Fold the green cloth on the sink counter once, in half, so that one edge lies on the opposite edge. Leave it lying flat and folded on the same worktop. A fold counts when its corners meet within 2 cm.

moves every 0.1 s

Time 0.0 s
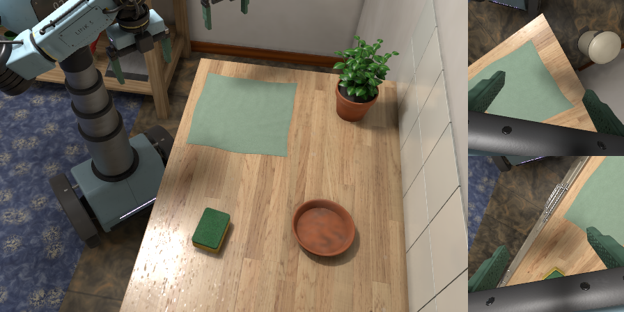C555 R448678434501600500582500558110e383655412 L494694501500600500582500558110e501672567

R500500500500500500460 L500500500500500500460
R502502500500498500460 L503502493501505499460e503498493
R505506499499495499460e500499500 L508504481502514498460e507496480
R509512498499493498460e500497500 L514506467504523498460e510497466
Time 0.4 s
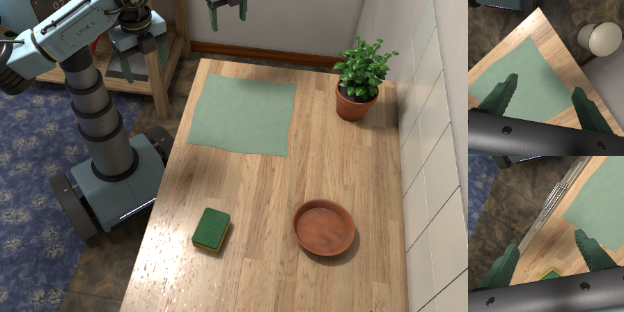C555 R449680434502600499579499562071e383655412 L497695495501600503589497545070e503672563

R512516498499490498460e499497500 L519510455505531497460e512497454
R514520498499488498466e501497501 L521513449505536496473e510496450
R515521498499488497500e501498501 L522514448505538496500e506491452
R514523498499488497500e501498501 L522515448506538495500e502484455
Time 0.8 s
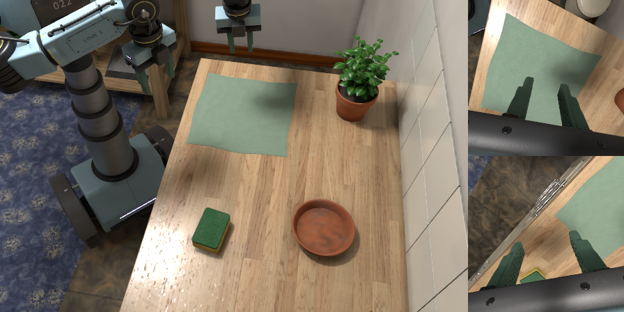C555 R455689433505600498567498575057e383654412 L506701474509599509599492493036e507669542

R514525498498487498500e500499501 L522516448506538495500e499480456
R514526498498487497500e505512502 L523516449505539495500e497484458
R514527498499487497500e505519502 L523518450505540495500e495493458
R513530498499488498500e504519502 L521520451506539496500
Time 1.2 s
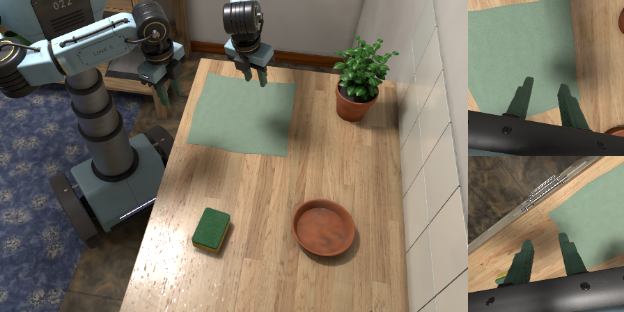C555 R462700432509600497550498586036e385658413 L516709452521597509578489438036e505663523

R512529498498488497500e505515502 L519519451505539496500
R511531499498487497500 L518520454505540496500
R511531499498487497500 L517521458505540495500
R510531499498488498500 L516522461505539495500
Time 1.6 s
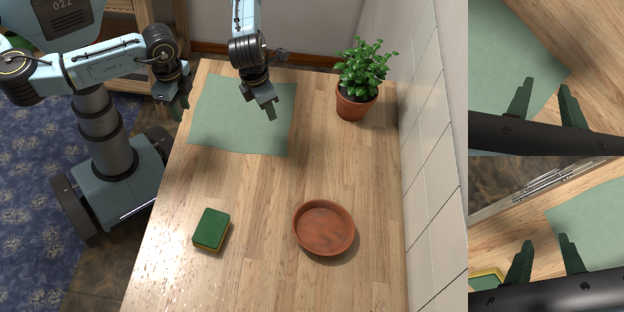C555 R467714431514599496533499594036e387665414 L524717433530595503529493405036e500665507

R509531499499488498500 L514522463505538496500
R507528499499489498500 L510519471505533497500
R505521499499492498500 L507515479503526497500
R503512501499495498500 L504510488501516498500
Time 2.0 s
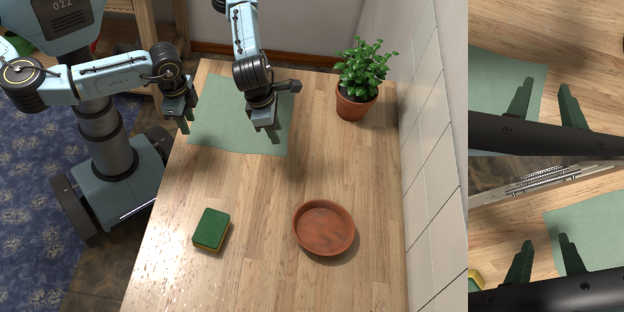C555 R469725431517599497519500598036e387672415 L528724421534594495485500401036e496669498

R501505501 L502505496501507499500
L500501499
hold
hold
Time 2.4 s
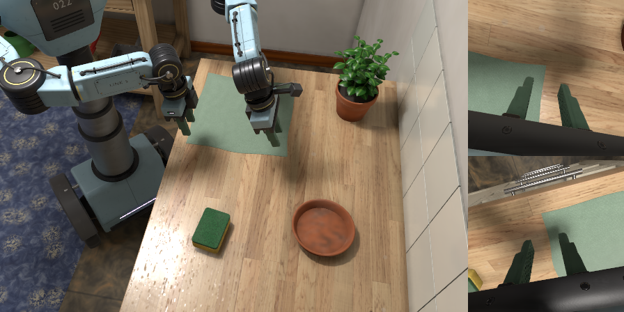C555 R470725431517598497518500598036e387673415 L528725421534594494482501402036e495669497

R502506500 L503507501
R504516499 L508517501499499501500
R505526499501500501500 L510526501
R505530500 L509531501
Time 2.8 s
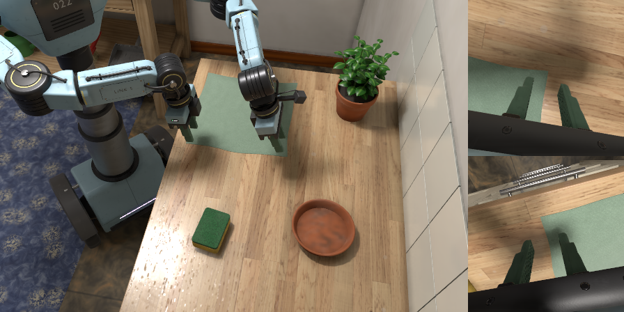C555 R471733431517599498518499598036e388676417 L532733421533594494483500402036e495673496

R503529500 L506529500
R501525500 L504525500
R501519500 L502519500
R500514500 L500514500
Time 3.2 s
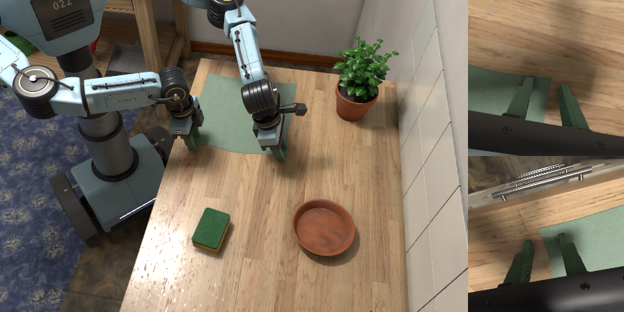C555 R472742431517599498518499598035e389682419 L533742421534594494483500402036e493679495

R500511500 L500508500
hold
hold
R500507499499500501464 L500506500500500501464
R500504499 L500504500
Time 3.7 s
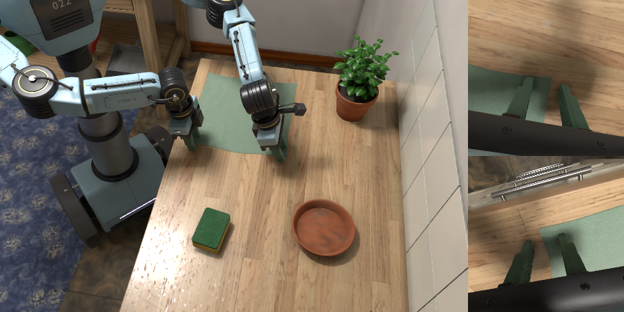C555 R472742431517598498518499598035e389682419 L533742422534594494482500402035e493679495

R500503500
hold
hold
hold
hold
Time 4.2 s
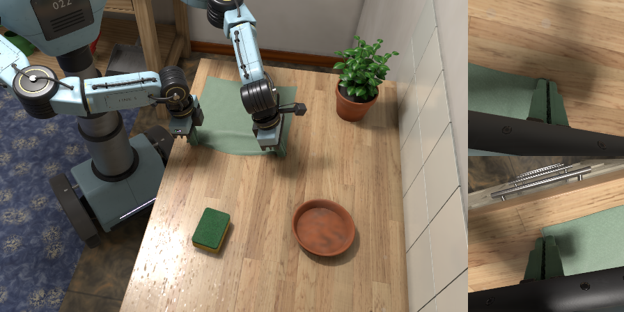C555 R472742431517598497518499598002e389682419 L533742422534594494483500402002e493679495

R501494504501500499500 L501495505
R502484510502500498500 L501484511
R504473517502500497500 L503473517500499501500
R504467522503500496500 L503467522500500502500
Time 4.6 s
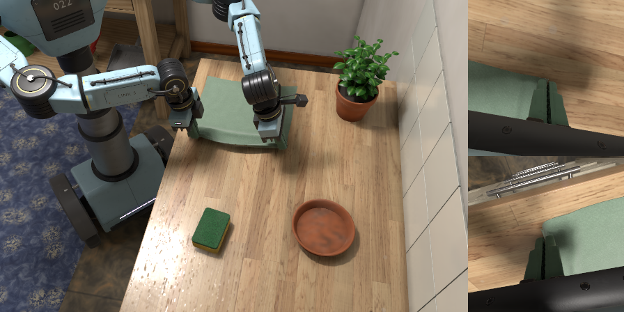C555 R473735435520598499518497598002e389680418 L533736426533594494483499401002e497676501

R504463526504499494500e500483496 L504463526500500502500e516479529
R505461529504499493500 L505462530501500502500
R506463534504500493500 L506464535501500503500
R507468538505500492500 L507468538501500503500
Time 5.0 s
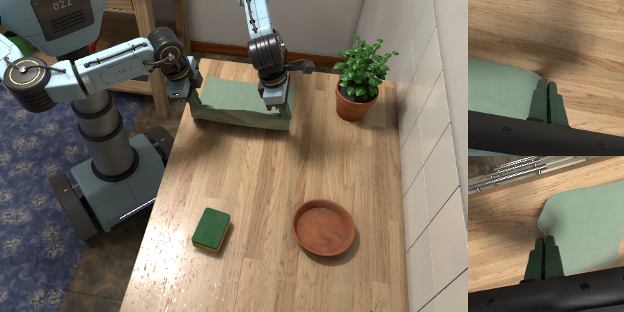C555 R475719448529595505517490598002e389673417 L535720438530595494483499402002e503668515

R508479543505499491500 L507479543501500504500
R508491545505499490500 L507491546501500504500
R508504541505499491500 L507505542501500503500
R506513534505499493500 L506513534501500502500
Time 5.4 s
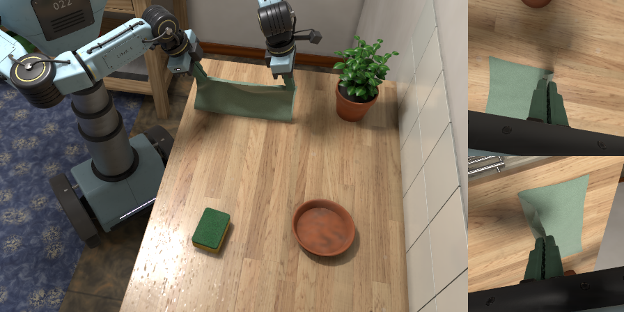C555 R478714467542590512513481597002e392675421 L538715457526596494483499402002e506666532

R503511519503500496500 L503511519501500502500
R501504506501500498500 L501504506
hold
hold
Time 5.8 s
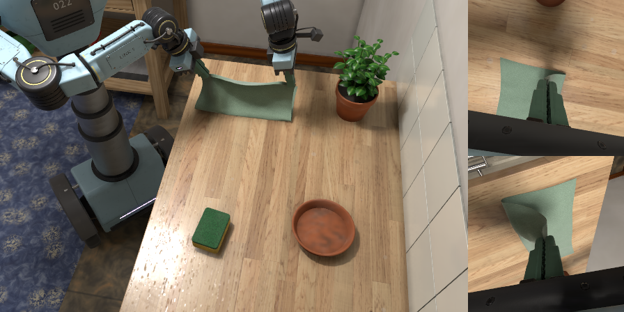C555 R479717472546588515512477597002e392678422 L539718462524597495483499402002e507667537

hold
hold
hold
R500500499
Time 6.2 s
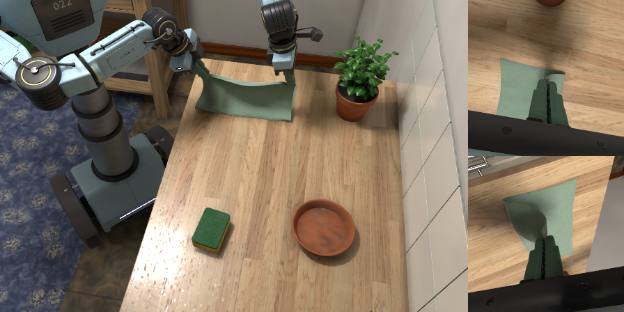C555 R479717472545588515512477597002e392678422 L539718462524597495483499402002e507667536

hold
hold
hold
R503512511501499497500 L503512512500499501500
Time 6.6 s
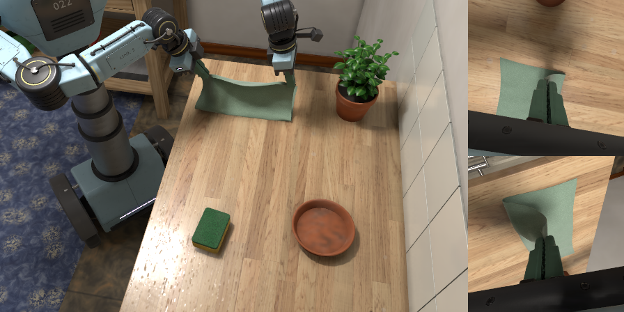C555 R479717471545588515512477597002e392678422 L539718462524597495483499402002e507667536

R506524523503498495500 L506524524
R507531529503499494500e503520511 L507532530500499502500
R506532527503499494500 L506533528500499502500
R504528522503499495500 L504530522500500502500
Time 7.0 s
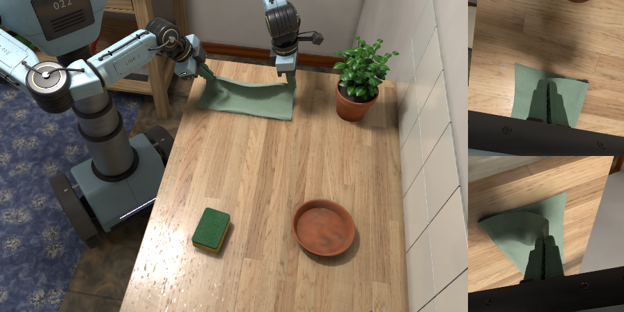C555 R482729482552583519508473596002e393686426 L542730474522597496485499401002e506671546

R503524517502500496500 L503525518
R502518513502500497500 L503518513500500501500
R501512510502499498500 L502512509
R500505505 L501506505
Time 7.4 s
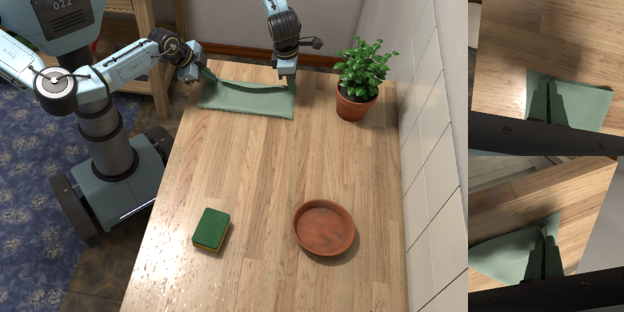C555 R483737488556580522507469595002e393693430 L543739480520598496484499401002e506673550

R500502502500500499500
hold
R500500499
hold
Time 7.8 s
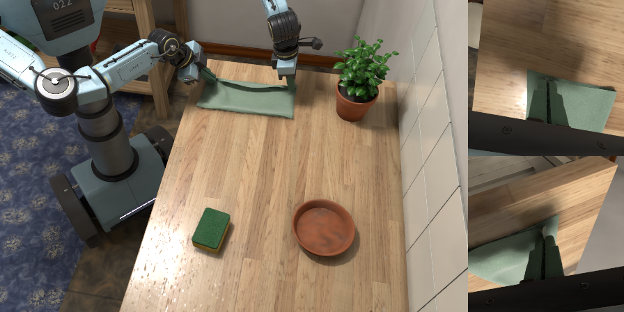C555 R483738489556580522506469595002e393693430 L543739480520598496484499401002e505673551

hold
R500498501500500500524 L500502501500500500524
R501497504 L500504503501500500500
R502498510504500500500 L501504509504500500500
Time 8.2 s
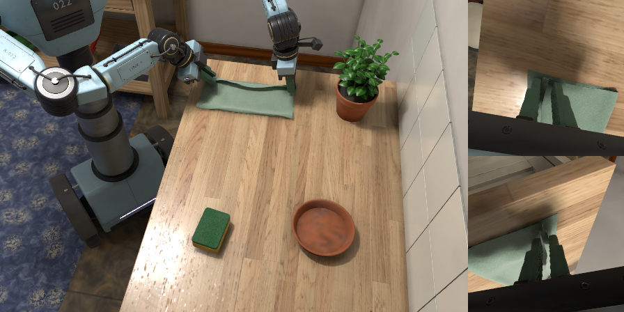C555 R483737489556580522506469595018e394693430 L543740481520598496484500401024e505674551

R503501515507500499500 L503502515507500499500
R503502518509500498500 L504501518509500498500
R503501519510500498500 L503500519510500498500e500495501
R503500517508500499500 L503500518509500499500
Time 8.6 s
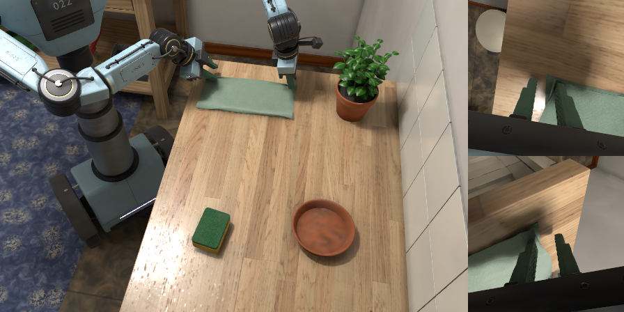C555 R484737497558575532506457590026e393697433 L544741488522597509484512402026e505673551

R502500514506500499500 L502500514507499499500
R501503508504500499500 L501504508
R500505502 L500505502
R499495499499500500500 L499495500499500500500
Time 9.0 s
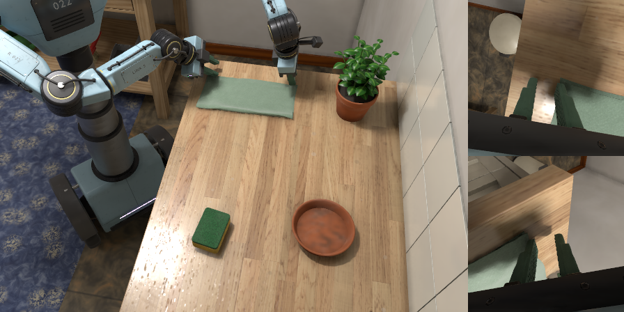C555 R485738501559572536505452588025e393699435 L545741492523596515485518403026e505673551

R497483498497500501500e504486495 L498482500498500500500
R494468494495500501500e504476489 L495468498496500501500
R489459489494500501500 L490459495493500501500
R485457484493500501500 L486458492492500501500
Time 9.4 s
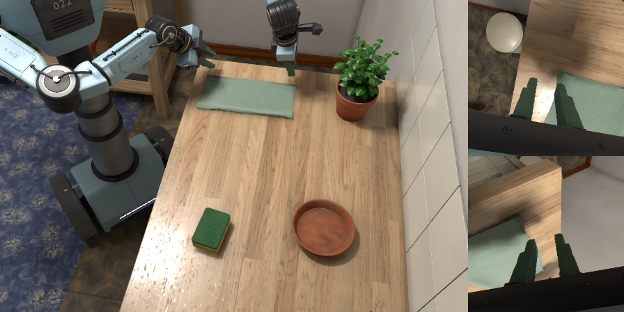C555 R482726498558575531506458591026e394691431 L543729491523597508485512402026e505669556

R482460482492500502500 L483462492492500502500
R480466482492500502500 L482467493493500502500
R481473484493500501500 L482473494494500501500
R488484490 L489484496
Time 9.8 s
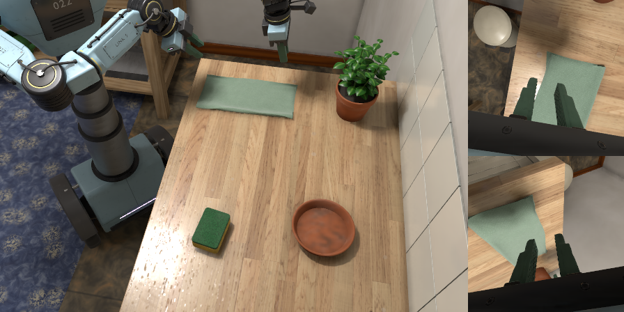C555 R474711490557579522506469595026e393681423 L535714488521598497485501401026e504666560

hold
L500501500
hold
hold
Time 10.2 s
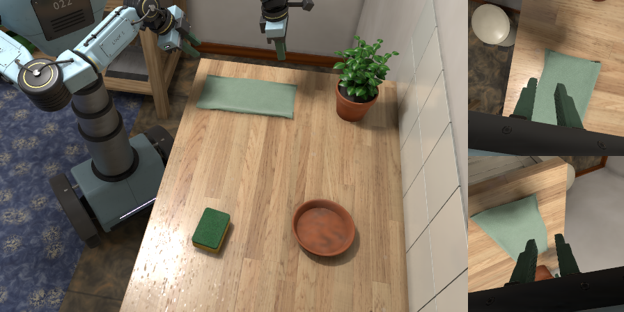C555 R473710490556580522507469595026e392680423 L534713487520598497485500401026e504666560

hold
hold
R500500501
hold
hold
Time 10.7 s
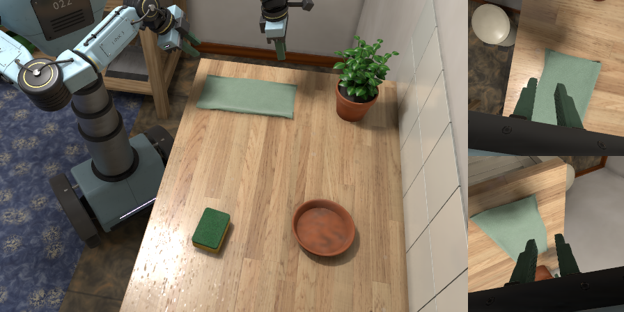C555 R473709490556580522507469595026e392680423 L534713487520598497485500401026e504666560

hold
hold
hold
hold
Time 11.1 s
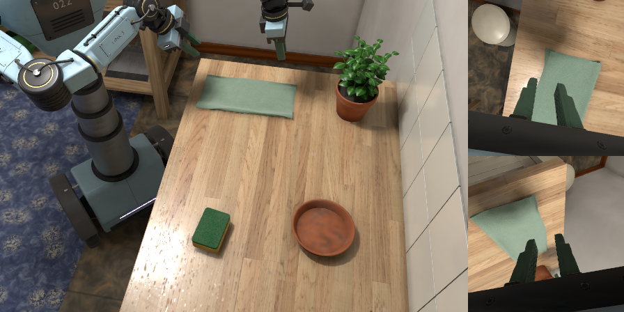C555 R473709490556580522507469595026e392680423 L534713487520598497485500401026e504666560

hold
hold
hold
hold
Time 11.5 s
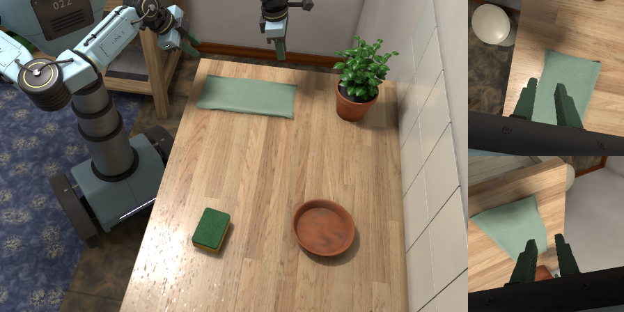C555 R473709490556580522507469595026e392680423 L534713487520598497485500401026e504666560

done
